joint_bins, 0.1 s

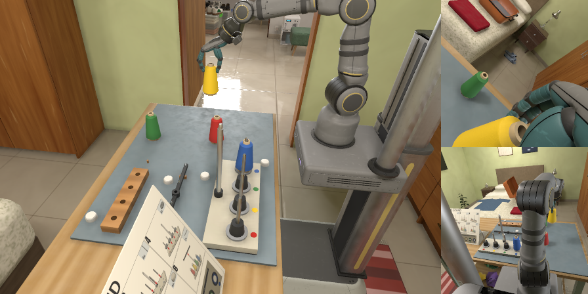R joints -11 1 -25 104 9 39 -14, 506 -75 283, 0 0 -100, 100 -8 0, 34, tips 13 15 104, 18 62 105, 3 62 105. Torso joints 529. Base. Camera 373 889 662, 7 -80 -59, -99 -11 3

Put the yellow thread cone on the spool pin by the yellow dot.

125 118 143 138 106 129 163 62 128 128 128 128 128 128 128 128 128 128 128 128 128
